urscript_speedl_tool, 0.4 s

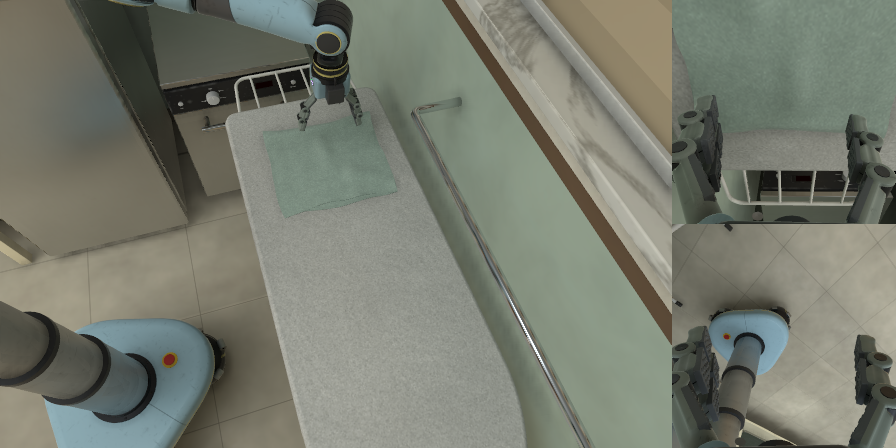R -242 605 -260, 1 100 0, -46 0 -89, 104. L 12 703 629, 1 100 1, -97 1 -26, 96. Camera 1660, 3 88 48, 100 -4 0

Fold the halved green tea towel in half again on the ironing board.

speedl(in_tool([0.000, 0.000, 0.000, 0.00, 0.00, 0.00]), a=5) # right
rq_move(0) # right
speedl(in_tool([-0.053, 0.006, 0.034, 0.00, 0.00, 0.00]), a=5) # left
rq_move(19) # left
